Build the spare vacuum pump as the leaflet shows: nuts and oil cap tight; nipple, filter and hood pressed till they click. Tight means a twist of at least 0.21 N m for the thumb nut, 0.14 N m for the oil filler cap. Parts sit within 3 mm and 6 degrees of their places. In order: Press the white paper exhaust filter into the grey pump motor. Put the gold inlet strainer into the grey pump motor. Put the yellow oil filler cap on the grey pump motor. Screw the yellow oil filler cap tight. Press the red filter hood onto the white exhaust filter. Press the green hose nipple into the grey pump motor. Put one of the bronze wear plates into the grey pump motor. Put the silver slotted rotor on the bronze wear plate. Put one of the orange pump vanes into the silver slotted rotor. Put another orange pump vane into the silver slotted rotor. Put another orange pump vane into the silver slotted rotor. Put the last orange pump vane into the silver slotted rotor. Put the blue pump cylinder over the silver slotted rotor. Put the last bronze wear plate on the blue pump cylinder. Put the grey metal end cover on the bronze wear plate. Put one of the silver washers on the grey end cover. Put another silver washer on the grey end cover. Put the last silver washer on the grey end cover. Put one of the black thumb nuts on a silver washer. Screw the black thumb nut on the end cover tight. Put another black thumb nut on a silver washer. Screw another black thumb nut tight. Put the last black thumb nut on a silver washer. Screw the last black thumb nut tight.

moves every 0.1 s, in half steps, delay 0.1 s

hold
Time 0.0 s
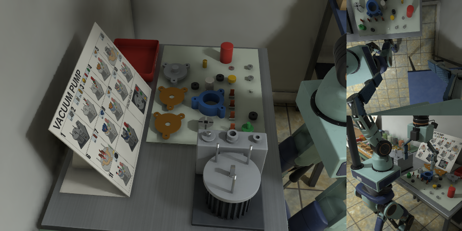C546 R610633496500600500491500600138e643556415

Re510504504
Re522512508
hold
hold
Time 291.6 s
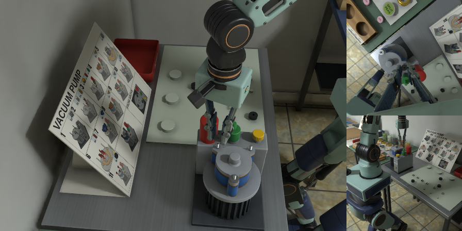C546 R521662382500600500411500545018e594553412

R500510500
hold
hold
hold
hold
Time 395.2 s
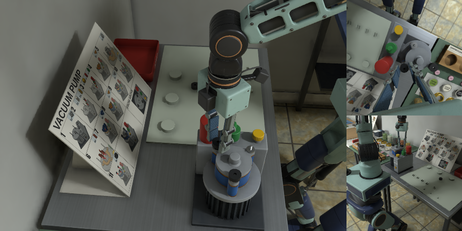C546 R521665383500600500555500417035e601559381

R498502499500492500500
R498502496500476500500
R500502497500454500500
R498502499499432502500
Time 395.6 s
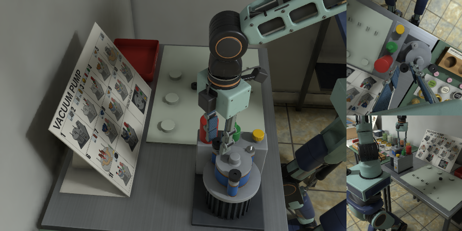C546 R521665383500600500562500421035e600559381

R499500502499416502500
R500500500500402500500
R500500500500396500500
R500500500500394500500
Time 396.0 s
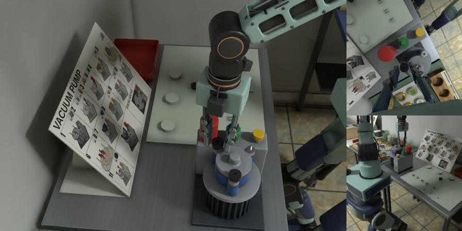C546 R521666382500600500598500481035e599557388

R500498500500394500500
R500500500500394500500
R498500499500394500500
R500500500500394500500
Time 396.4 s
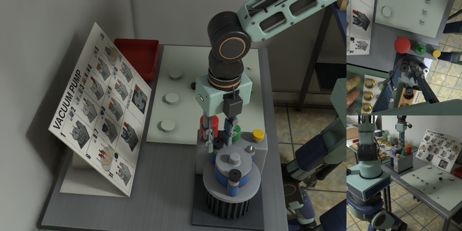C546 R520666382500600500582500557035e598555393

R500500500500392500500
R502500501500394500500e498498511
R500500500500394500500
R500500500500396500500
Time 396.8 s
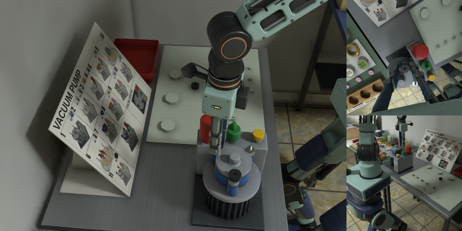C546 R520666382500600500516500599035e597555397

R499500502500394500500
R500500500500394500500
R500500500500396500500
R502500501501394498500
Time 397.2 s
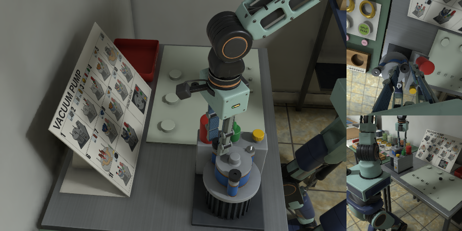C546 R520666382500600500448500585035e597554399

R500500500500394500500
R500500500500394500500
R500500500500396500500
R500500500500394500500
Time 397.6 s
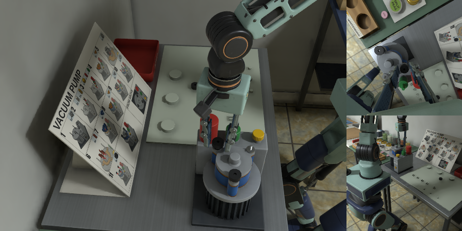C546 R521666382500600500401500513035e595554403

R500500500500392500500
R500500500500394500500e498500506
R501500498500394500500
R500500500500396500500
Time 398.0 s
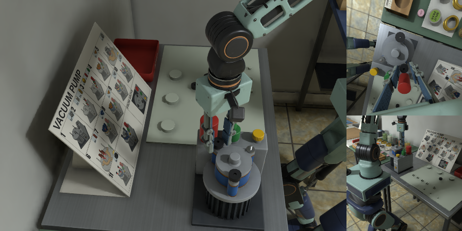C546 R521666382500600500417500445035e595554405

R499500502500400500500
R500500500500408500500
R501500498500426500500
R500500500500444500500
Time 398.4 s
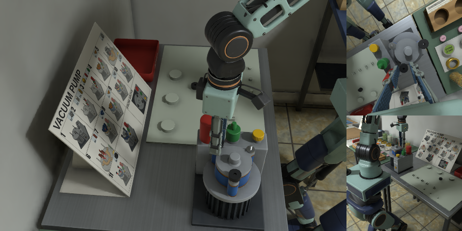C546 R521666382500600500484500401035e594554408

R499500502500466500500
R499500502500486500500
hold
hold
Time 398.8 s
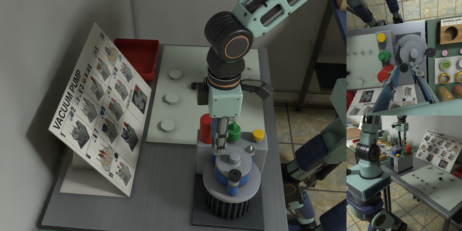C546 R521665382500600500506500400035e593554409

R500500500500500500465
hold
hold
R500500497
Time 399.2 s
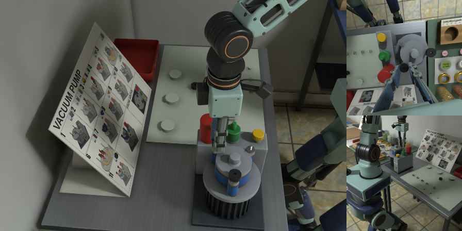C546 R521666383500600500506500400026e593554409

hold
hold
R500500497500510500500
R500500497500526500500
R500502497500546500500
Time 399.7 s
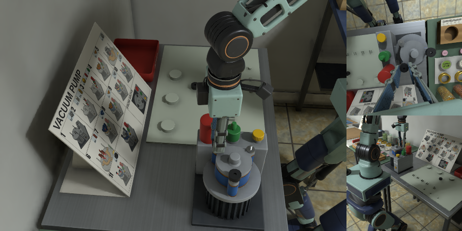C546 R521666383500600501501501400026e593554408

R500502497500568500500
R500502497500584500500
R500502497500590500500
R500502497500592500500
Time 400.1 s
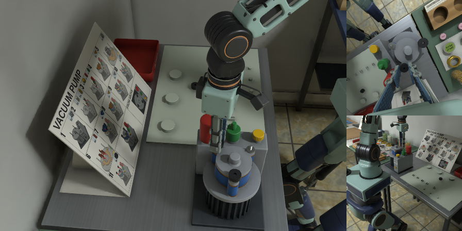C546 R521666383500600501458501409026e594554407

R500502497500594500500
R500502494499594502500
R500502494499594502500
R498502496500594500500
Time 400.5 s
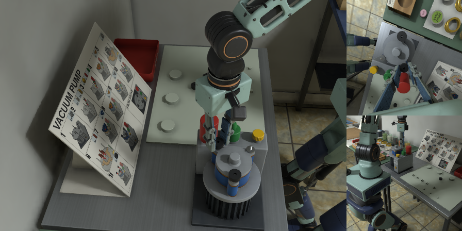C546 R521666382500600500406500465025e595554405

R497502497500594500500
R498500499500594500500
R498502499500594500500
R498502499499592502500
